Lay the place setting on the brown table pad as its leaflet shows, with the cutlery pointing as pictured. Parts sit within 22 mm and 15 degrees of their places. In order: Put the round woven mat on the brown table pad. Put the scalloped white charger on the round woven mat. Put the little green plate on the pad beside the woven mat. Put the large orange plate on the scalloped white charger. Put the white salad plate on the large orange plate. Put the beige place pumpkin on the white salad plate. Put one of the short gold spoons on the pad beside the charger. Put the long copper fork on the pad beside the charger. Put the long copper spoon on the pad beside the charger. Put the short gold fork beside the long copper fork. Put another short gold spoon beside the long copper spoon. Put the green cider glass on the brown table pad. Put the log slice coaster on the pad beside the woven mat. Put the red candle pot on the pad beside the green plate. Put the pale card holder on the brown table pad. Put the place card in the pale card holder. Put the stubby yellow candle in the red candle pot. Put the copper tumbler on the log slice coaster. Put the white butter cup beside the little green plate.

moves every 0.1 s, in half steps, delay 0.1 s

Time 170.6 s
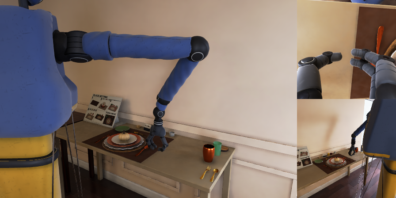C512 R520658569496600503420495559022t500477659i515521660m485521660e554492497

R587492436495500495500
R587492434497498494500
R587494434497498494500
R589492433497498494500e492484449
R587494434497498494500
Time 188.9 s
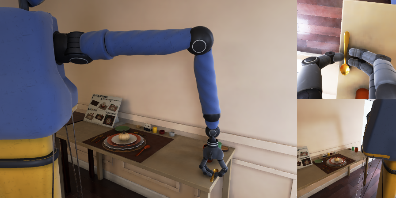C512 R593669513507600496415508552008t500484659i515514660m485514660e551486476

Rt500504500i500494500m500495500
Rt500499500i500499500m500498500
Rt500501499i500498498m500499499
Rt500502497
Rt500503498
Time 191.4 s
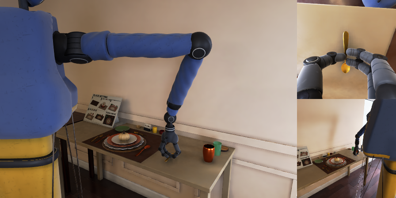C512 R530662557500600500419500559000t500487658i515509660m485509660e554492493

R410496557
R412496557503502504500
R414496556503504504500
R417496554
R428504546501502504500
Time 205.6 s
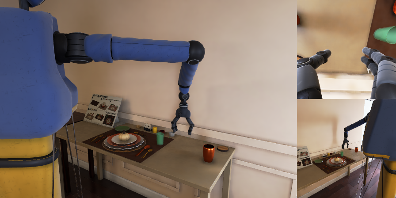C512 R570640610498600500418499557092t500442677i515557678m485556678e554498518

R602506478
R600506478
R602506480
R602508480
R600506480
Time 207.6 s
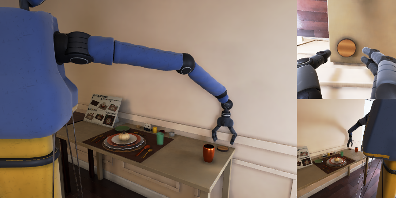C512 R636652597498600501418498557092t500442677i515557678m485556678e548513545

R496524499
R496532499
R497532496
R495532497
R493528495e478552528
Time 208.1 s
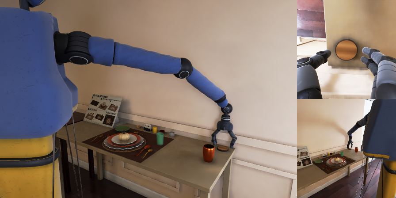C512 R636661597498600500418498557092t500442677i515557678m485556678e545521550

R493522497e480546527
R493516497
R495506497
hold
hold
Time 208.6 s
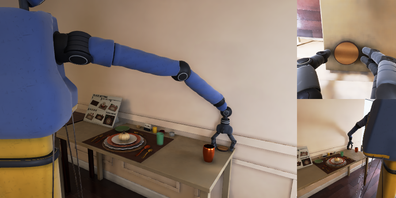C512 R636664597499600501418499557092t500442676i515557678m485556678e544524552

R495504497t500509500i500492500m500491500
Rt500512500i500488500m500488500
R496504499t500513500m500488500
R494504499500500500500t500512500i500488500m500488500
Rt500512500i500488500m500488500
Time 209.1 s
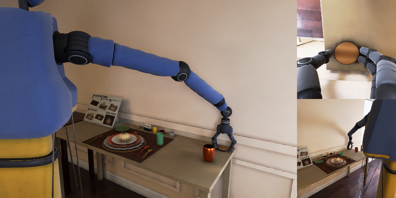C512 R636664597499600500418499557074t500450676i515548678m485546678e544524552

Rt500499500i500488500m500500501
Rt500503500i500500499m500499500
Rt500506499i500499499m500497499
Rt500510499i500497499m500495499
hold
R494500499i500494500m500493500
R494494499
R490484500
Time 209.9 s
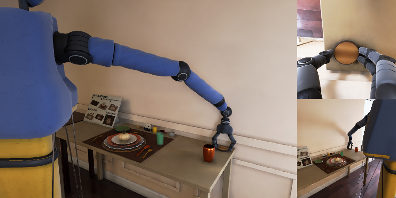C512 R636664597499600500418499557071t500451676i515545678m485545678e544524552

R480474503
R452474514
R423482524
R406488533
R401490538
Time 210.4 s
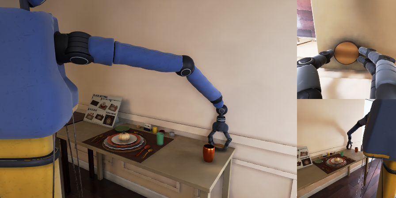C512 R625661602499600500418499557071t500452676i515546678m485546678e549512542

R399494540
R401496538
R399494538
R401492538
R399492538e497498517
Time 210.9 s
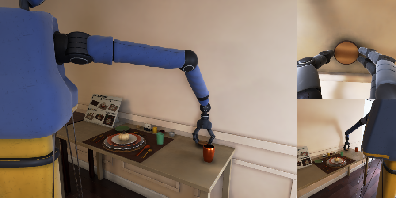C512 R599660613500600500418499557071t500452676i515546678m485546678e551508537

R400494536e495500519
R401494538e493504521
R402494536e492504526
R401494540502500502500
R399494540
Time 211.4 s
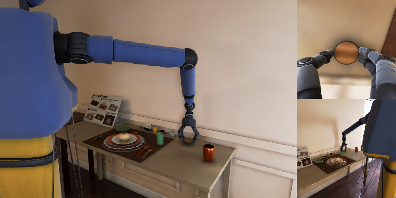C512 R573660625499600500418499557071t500452676i515546678m485546678e550506540

R401494538
R399492538
R403492538
R399494538
R401494538e482510551
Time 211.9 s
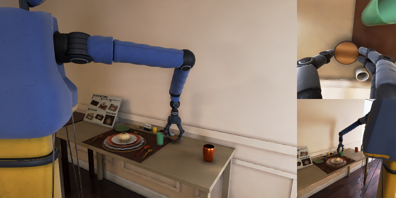C512 R547659636499600501418499557071t500452676i515546678m485546678e548509548

R403494538
R403492540500500502500
R404496534
R420504529
R439514522
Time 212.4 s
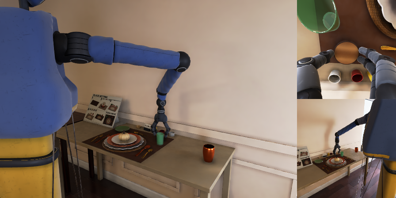C512 R521659647498600501418498557071t500452676i515546678m485546678e543512560

R467520511
R488520502e489508522
R497512496e494504513
hold
R499496496
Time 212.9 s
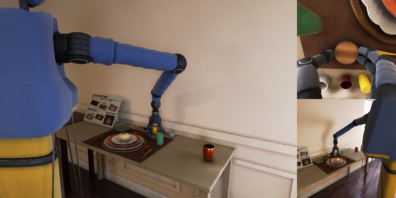C512 R516664650498600501418498557071t500452676i515546678m485546678e541514564

R498498498
Rt500506500i500495500m500494500
Rt500502500i500498500m500498500
Rt500499500i500501500m500501500
Rt500498500i500502500m500502500
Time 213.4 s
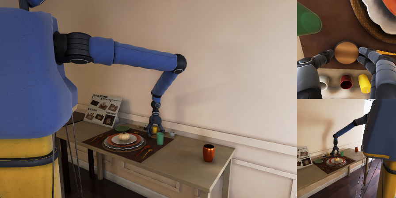C512 R515664650498600501418498557073t500451676i515546678m485546678e541514564

Rt500497500i500504500m500504500
R498486498t500496500i500505500m500505500
R498474498t500497500
R498470498
R498476498
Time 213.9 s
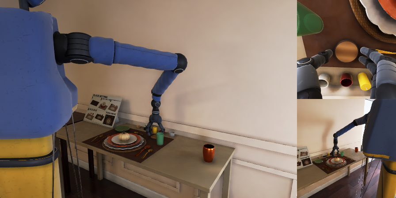C512 R515661650498600501418498557082t500447676i515551678m485551678e542512563

R500486498i500501500m500501500
R500492498
hold
hold
R498494502500494498500t500504500i500496500m500496500
R501490506500484498500t500512500i500488500m500488500
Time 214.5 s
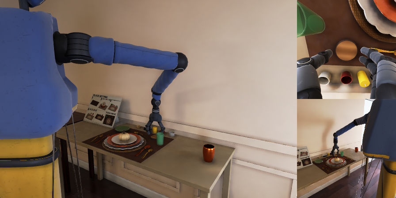C512 R516659650498600501417498556082t500447676i515552678m485552678e542512563

R501490508499474496500t500512500i500488500m500488500
R504492510497468496500t500501500i500499500m500499500
R504492512497464496500t500504499i500497499m500497499
R504492512497462496500t500504500i500496500m500496500
R504492512497462494500t500503500i500498500m500497500
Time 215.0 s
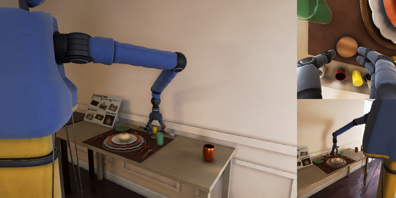C512 R517658653501600499405501532062t500457676i515542678m485542678e540511567

R504490512497464494500t500505500i500496500m500496500
R504490512497464494500t500501500i500499500m500499500e488494524
R504492512497464496500t500504500i500497500m500497500e488494524
R504492512497462496500t500499500i500499500m500499500e488496524
R504492510497462494500t500499500
